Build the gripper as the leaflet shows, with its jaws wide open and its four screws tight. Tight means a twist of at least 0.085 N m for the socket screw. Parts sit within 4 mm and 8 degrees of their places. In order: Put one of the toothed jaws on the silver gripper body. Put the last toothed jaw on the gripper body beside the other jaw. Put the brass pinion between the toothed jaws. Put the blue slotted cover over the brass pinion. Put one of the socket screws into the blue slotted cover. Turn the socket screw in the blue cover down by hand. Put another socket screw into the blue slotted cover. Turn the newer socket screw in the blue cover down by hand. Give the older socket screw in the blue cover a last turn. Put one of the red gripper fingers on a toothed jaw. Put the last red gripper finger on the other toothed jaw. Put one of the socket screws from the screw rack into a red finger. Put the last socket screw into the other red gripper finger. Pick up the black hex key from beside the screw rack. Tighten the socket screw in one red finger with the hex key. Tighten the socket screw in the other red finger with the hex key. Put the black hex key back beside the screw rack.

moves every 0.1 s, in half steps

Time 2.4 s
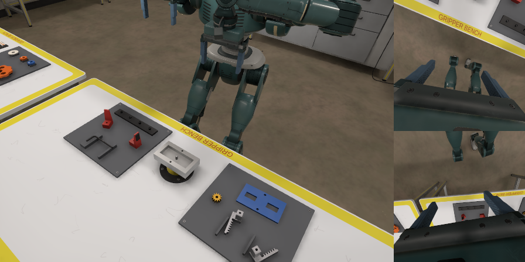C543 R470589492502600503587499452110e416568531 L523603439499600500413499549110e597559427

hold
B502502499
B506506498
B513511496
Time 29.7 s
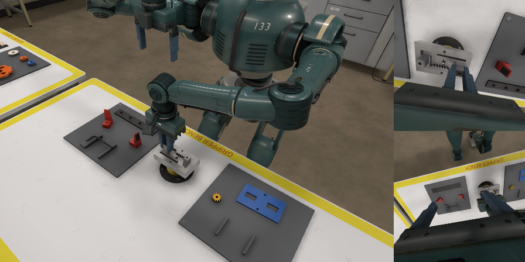C543 R476589428503600503581499441110e427568474 L482645389499600500420499560016e551580358

hold
L500502500
L498502500
hold
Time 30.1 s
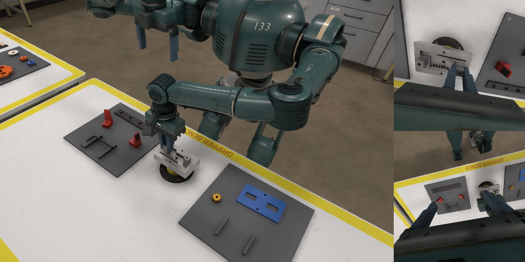C543 R476589428503600503581499441110e427568474 L482646389498600500420499560016e551580358

hold
L500500500
L500502500
hold
L500502502
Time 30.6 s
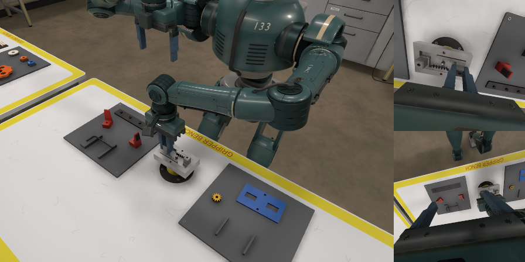C543 R476589428503600503581499441110e427568474 L482646389498600500420499560016e551580358

L500502502
L500502500
L500502500
hold
L500500500
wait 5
L500500498
hold
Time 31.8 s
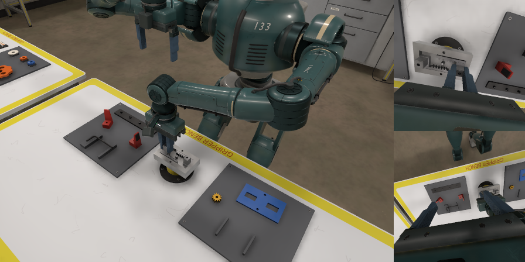C543 R476589428503600503581499441110e427568474 L482646389499600500420499560016e551580358

L497500496
hold
L500502498
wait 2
L500500498500502500500
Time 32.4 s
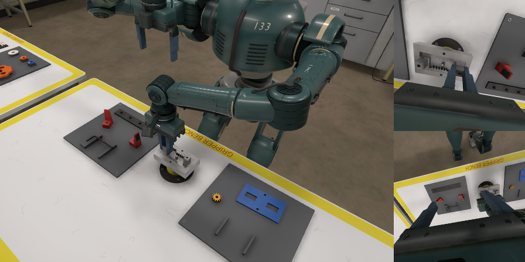C543 R476589428503600503581499441110e427568474 L482646388499600500420499560016e550580358

L498500498
hold
hold
L500500500500500500500
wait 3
L500500500500500500528
